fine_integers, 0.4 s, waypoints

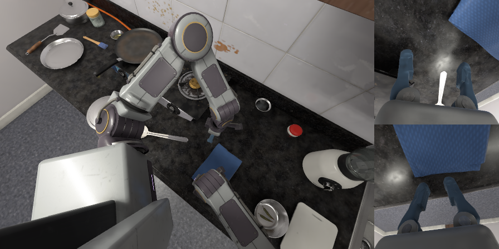R 228 26 69, 0 0 -100, 64 -77 0, 24. L 337 230 107, 0 0 -100, -58 -81 0, 71. Base. Camera 173 55 737, 8 35 -93, 97 -23 0
22827,2625,6866,-29527,-10657,12,2375,33691,22988,10693,29918,-9579,-23,7122,0,0,0

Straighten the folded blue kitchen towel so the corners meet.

28040,-3208,12355,-29549,-10688,25,7168,33704,22964,10696,29924,-9581,-30,7122,2,5,1
